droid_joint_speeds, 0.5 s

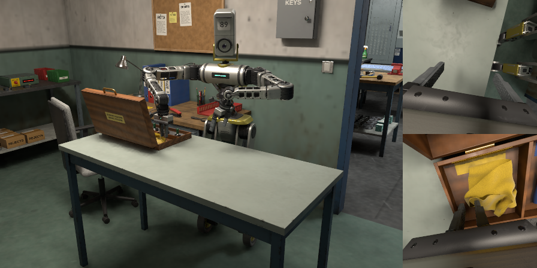R joints 93 42 -113 98 89 -69 65, 451 -193 60, 0 0 -100, -16 -99 0, 22. L joints 80 51 -88 122 91 -70 -30, 352 105 123, -5 -34 -94, -99 16 0, 110. Torso joints 465. Base. Camera 2037 950 680, -83 -47 -30, -49 87 -1

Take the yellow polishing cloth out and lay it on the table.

[-0.07, -0.02, -0.01, -0.06, -0.04, 0.05, -0.02, 0.80, 0.00, 0.00, 0.00, 0.00, 0.00, 0.00, 0.00, 0.00, 0.000, 0.000, 0.000, 0.000]
